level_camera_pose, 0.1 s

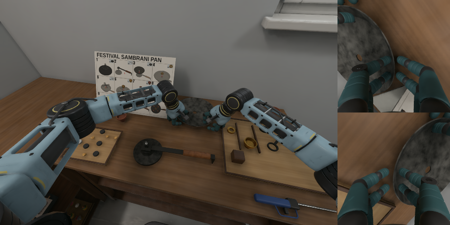R 204 504 428, -19 93 30, -51 -36 78, 18, tips 19 -17 131, 19 17 131, -19 18 131, -19 -17 131. L 55 505 456, 29 93 21, -75 36 -55, 10, tips 19 14 129, 19 -13 129, -19 -13 129, -19 13 129. Base. Head 12 45. Camera 524, 0 71 71, 100 0 0
R551626357481593530449464578018t500500500i500500500m500500500r500500500 L514626364529593521425536445010t500500500i500500500m500500500r500500500 B500500500 E500500

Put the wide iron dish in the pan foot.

R551627357481593530449464578019t500498501i500500501m500500501r500499501 L514626364529593521425536445021t500505502i500494502m500495502r500505502
